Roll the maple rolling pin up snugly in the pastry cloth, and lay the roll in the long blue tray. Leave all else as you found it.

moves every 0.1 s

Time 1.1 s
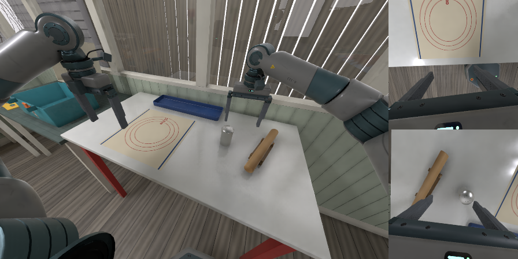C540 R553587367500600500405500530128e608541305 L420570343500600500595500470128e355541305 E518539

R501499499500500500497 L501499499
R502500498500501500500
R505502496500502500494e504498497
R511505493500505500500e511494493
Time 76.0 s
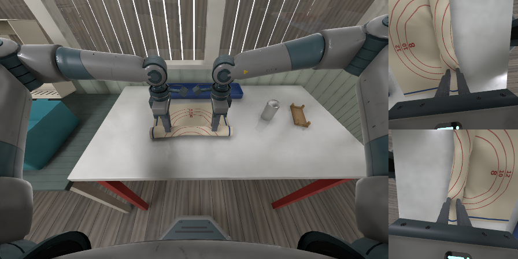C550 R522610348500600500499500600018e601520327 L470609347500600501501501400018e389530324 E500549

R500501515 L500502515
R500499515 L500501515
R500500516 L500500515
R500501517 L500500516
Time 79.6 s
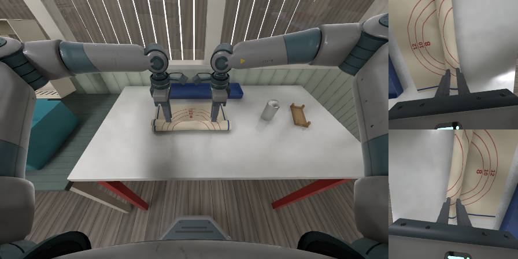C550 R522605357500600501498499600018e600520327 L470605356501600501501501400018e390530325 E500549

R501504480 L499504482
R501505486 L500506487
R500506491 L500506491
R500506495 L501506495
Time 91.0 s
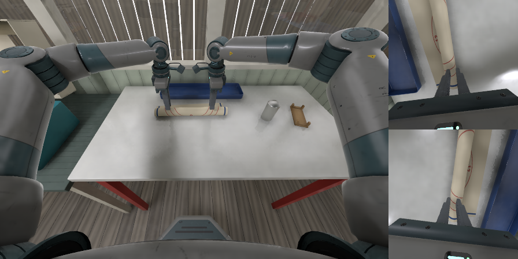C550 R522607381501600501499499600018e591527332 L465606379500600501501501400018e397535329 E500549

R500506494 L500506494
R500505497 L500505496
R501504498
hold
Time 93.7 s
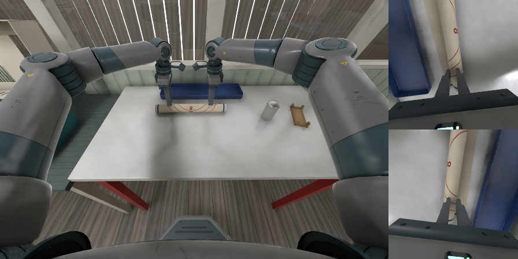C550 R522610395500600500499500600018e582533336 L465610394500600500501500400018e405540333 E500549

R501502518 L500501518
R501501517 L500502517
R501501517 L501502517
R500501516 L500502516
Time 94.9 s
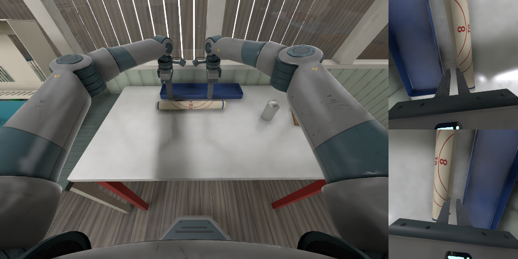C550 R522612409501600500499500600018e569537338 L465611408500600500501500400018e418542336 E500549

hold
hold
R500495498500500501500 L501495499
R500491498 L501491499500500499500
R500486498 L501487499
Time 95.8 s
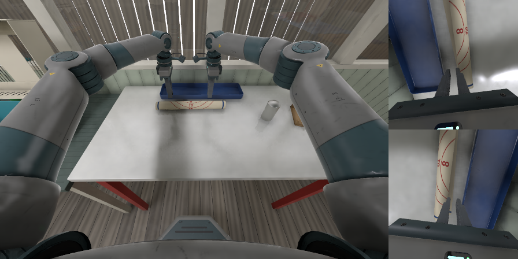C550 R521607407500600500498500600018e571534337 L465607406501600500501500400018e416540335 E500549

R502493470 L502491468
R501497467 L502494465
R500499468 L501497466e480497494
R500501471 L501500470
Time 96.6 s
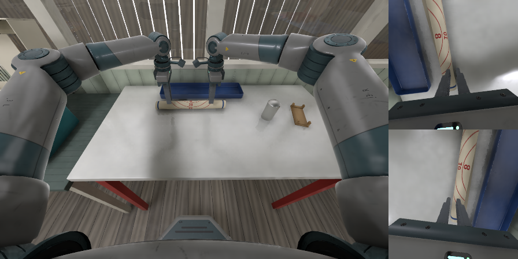C550 R522606392500600501498499600018e585530334 L466605390501600501501501400018e403537331 E500549

R500506496 L499506495
L499504497
hold
hold
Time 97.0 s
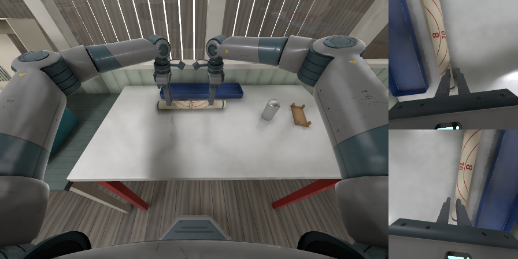C550 R522608391500600500498500600018e585531334 L466607389501600500501500400018e402538331 E500549

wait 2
R500502499 L500502498
R500504499 L500505498
R500505499 L500506499
R500504499
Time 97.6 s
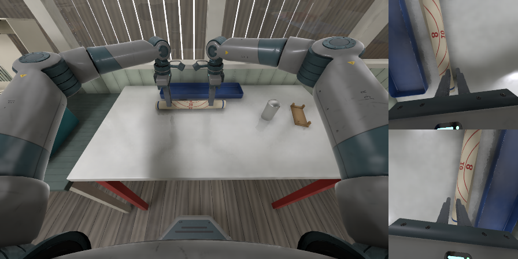C550 R522609391500600500498500600018e585532334 L465608389501600500501500400018e402539331 E500549

R500503501 L501502502
R500502504 L501501504
R500502508 L500501508
R500501510 L500501510
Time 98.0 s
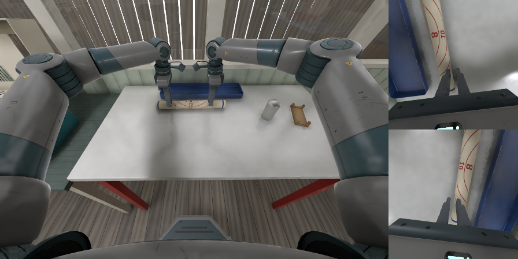C550 R521609392500600500498500600018e584532335 L466609390501600500501500400018e403540332 E500549

R500501512 L500502512
R500502513 L500502513
R500502514 L500503514
R500502515 L500502515
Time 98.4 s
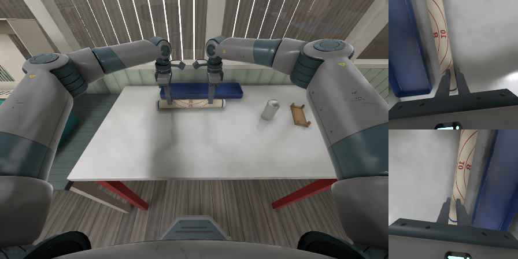C550 R521609397500600500498500600018e581533336 L465609395501600501501501400018e406540333 E500549

R500502515 L500502515
R500503514 L500502514
R500503513 L500502513
R500503512 L500503512
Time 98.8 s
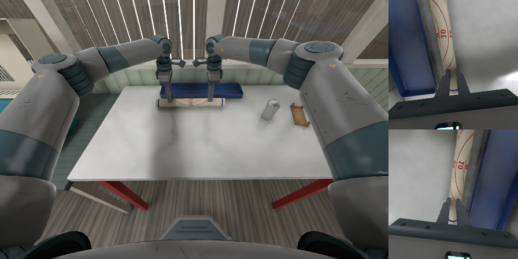C550 R521609401500600500498500600018e577535337 L465609399501600500501500400018e410541334 E500549

R500502511 L500503511
R500502509 L500502509
R500501505
hold
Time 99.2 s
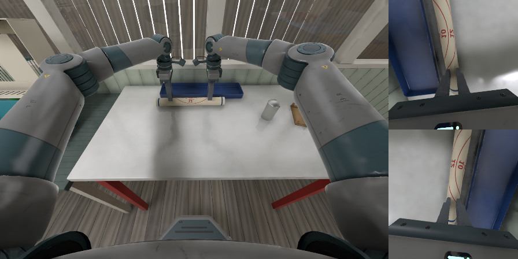C550 R521609405500600500498500600018e573536337 L465609403501600500501500400018e413541335 E500549

hold
hold
hold
hold
hold
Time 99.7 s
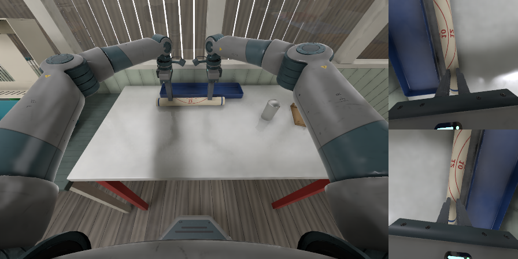C550 R521609405500600500498500600018e573536337 L465609403501600501501501400018e413541335 E500549

hold
R500497499500501500510 L500499499499500501510
R501495499500501500524 L500497499499500501524
R501495498 L501496499
R501496497500500500512 L501497498500500500512
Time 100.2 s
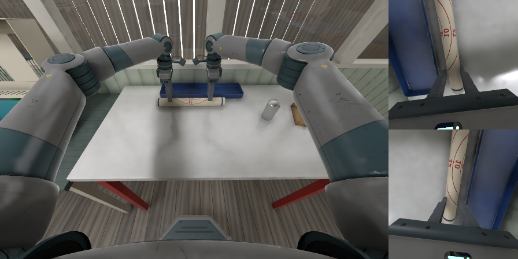C550 R521609405500600500499500600042e573535337 L465609403500600500501500400042e414541335 E500549

R501500497 L502500498
R501504499500500500504 L501504498500500500504
R501508500 L501508500
R501511500 L500511500
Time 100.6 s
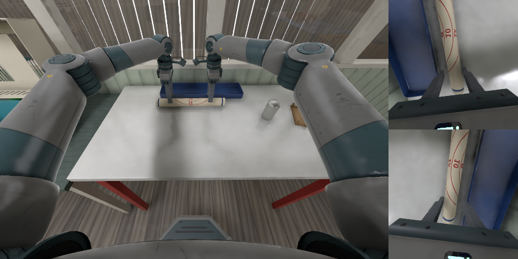C550 R522610405500600500499500600058e574536337 L466610403500600500501500400058e414542335 E500549

R501513499 L500514499
R501515498 L500515498
R500515498 L500514498
R499513499501500500494 L499512498500500500494
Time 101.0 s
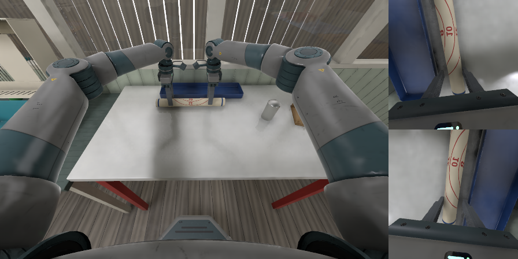C550 R522614405500600500499500600058e574538337 L466614403500600499501499400058e414544335 E500549

R499510499 L499509499
R499506499
hold
hold
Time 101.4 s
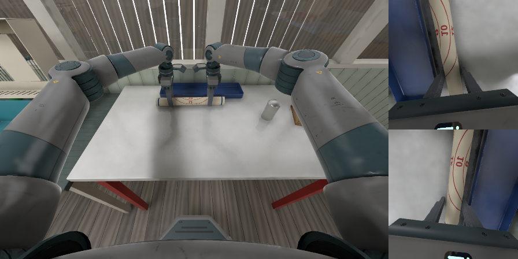C550 R521617405500600500499500600052e574540337 L465617403500600499501499400052e414546335 E500549

hold
R501500499500500500494 L501499499501500500494
hold
hold
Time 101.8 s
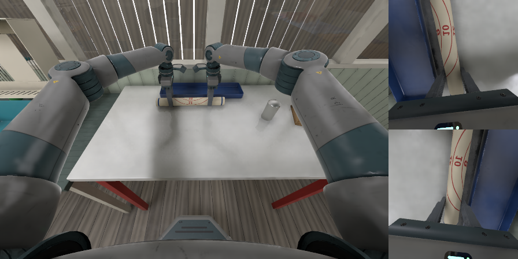C550 R521617405500600500499500600046e574540337 L465617403500600500501500400046e414546335 E500549

R500499498500500500497
hold
hold
R500498499500500500495 L500499498500500500494
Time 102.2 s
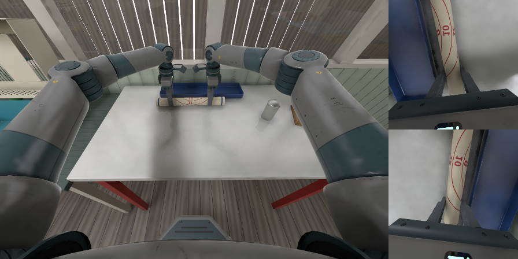C550 R521617405500600500499500600044e574540337 L466617403500600500501500400046e414546335 E500549

hold
L500499498
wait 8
R501498498
hold
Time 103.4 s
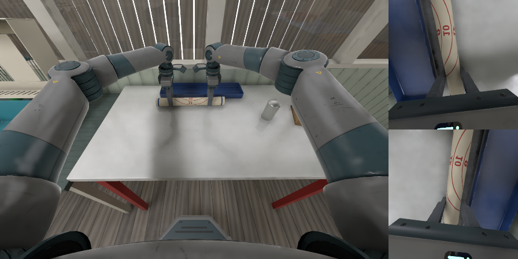C550 R521617405500600500498500600044e574540337 L465617403500600500502500400044e413546335 E500549

hold
hold
R500499499500500500492 L500499499500501500492
R500498499
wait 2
R500497499 L500498498
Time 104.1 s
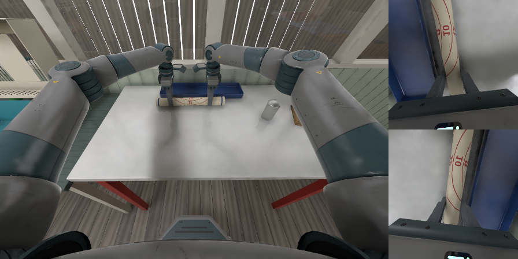C550 R521617405500600500498500600044e574540337 L465617403500600500501500400044e414546335 E500549

R500495499 L500495498
R500492499 L500491498
R500486499 L500485499e505491501
R500480499 L500479499
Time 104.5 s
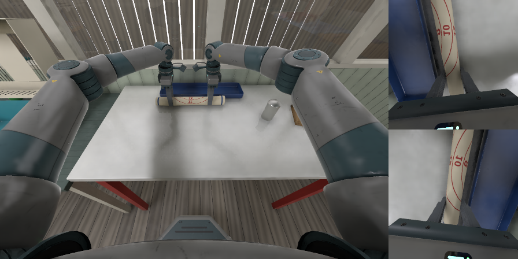C550 R521616405500600500498500600044e574539337 L465615403500600500502500400044e413545335 E500549

R500475498 L500474498
R500472498 L501472498
R500471498 L501470498
R500471499 L501470499
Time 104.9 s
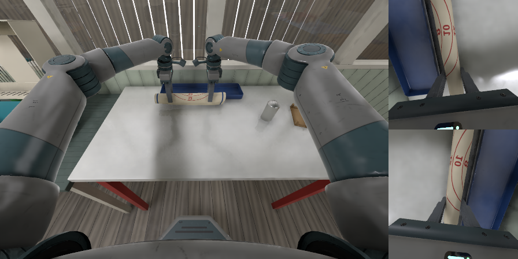C550 R521609405500600500498500600044e574535337 L465609403500600500501500400044e414541335 E500549

R500473499 L500473498
R500474499 L501476498
R500479499 L501481498
R500484498 L501486498
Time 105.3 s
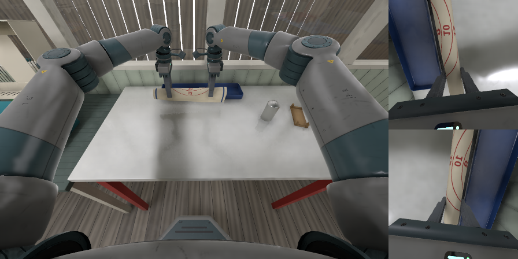C550 R521601405500600500498500600044e573531336 L465601403500600500502500400044e414538335 E500549

hold
hold
hold
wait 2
B501500500
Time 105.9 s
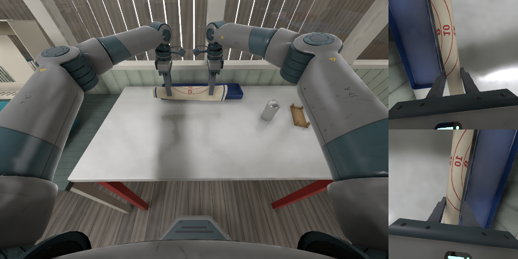C550 R521599405500600500498500600044e573530336 L466599403500600500501500400044e414537335 E500549

B502499500
B504498500
B505497500
L501498499 B506497500
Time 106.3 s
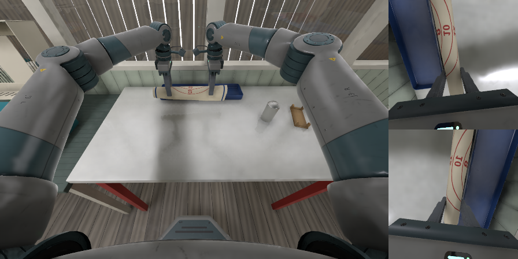C550 R521599405500600500498500600044e573530336 L466599403500600500501500400044e414537334 E500549

B507497500
B508496500
R499498499 B509496500
B510495500
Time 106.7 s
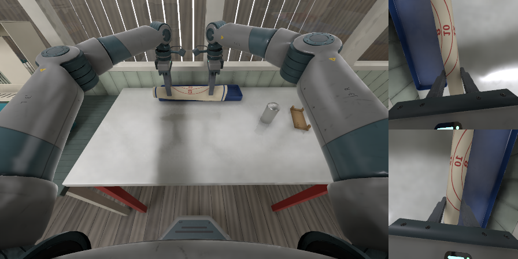C550 R521599405500600500498500600044e573530336 L466599403500600500501500400044e415537335 E500549

B510495500
B510495500
B509496500
L500498498500501500500 B509496500
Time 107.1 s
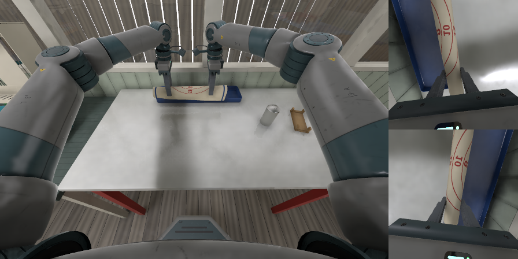C550 R521599405500600500498500600044e573530336 L465599403500600500502500400044e414537334 E500549

B508496500
B508496500
L501499498 B507497500
B505498500
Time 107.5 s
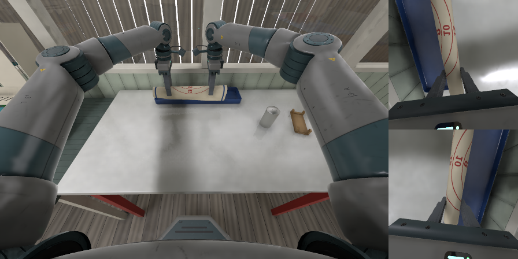C550 R521599405500600500498500600044e573530336 L465599403500600500501500400044e414537335 E500549

B504498500
hold
hold
B501500500
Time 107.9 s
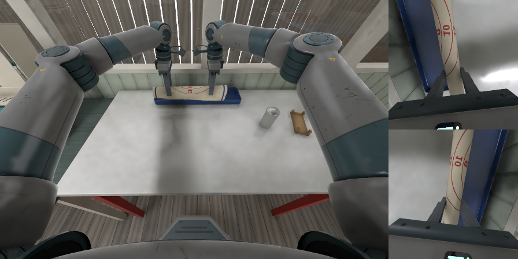C550 R521599405500600500498500600044e573530336 L465599403500600500501500400044e414537334 E500549

B502499500
B504498500
B505498500
B506497500
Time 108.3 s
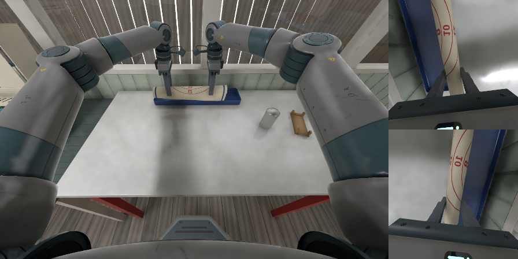C550 R521599405500600500498500600044e573530336 L465599403500600500501500400044e414537334 E500549

B507496500
B508496500
B509496500
B510496500
